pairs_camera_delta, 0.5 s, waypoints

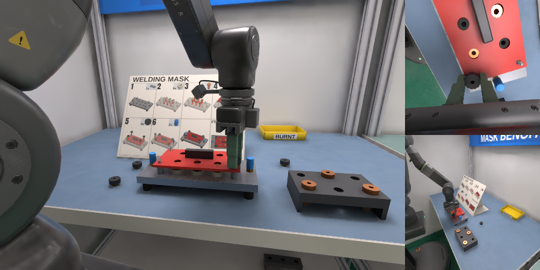R 70 53 456, 2 96 28, 41 -26 87, 25. Base. Camera 265, -2 -96 -28

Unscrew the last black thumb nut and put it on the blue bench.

position x=+0 y=+1 z=+0 rotation rx=-1.0 ry=-55.1 rz=-15.9 grip=+15 | base forward=+0 left=+0 turn_left=+0.0
